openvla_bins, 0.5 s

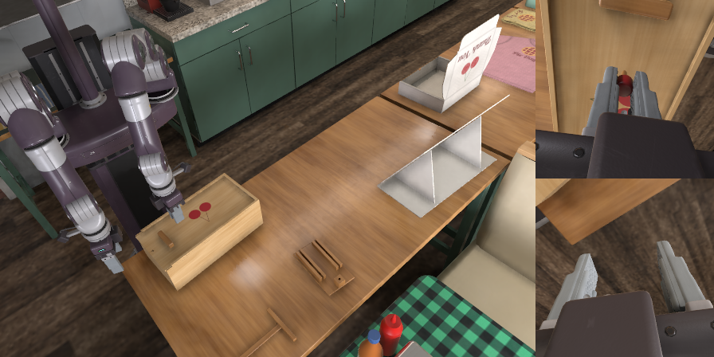R -424 224 1119, 10 69 71, 32 65 -68, 60. L -274 112 1204, 11 69 72, -67 -48 56, 16. Base. Camera 1092, -10 -69 -71

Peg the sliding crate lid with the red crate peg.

112 139 119 122 90 89 176 103 147 113 128 128 128 1 128 128 128
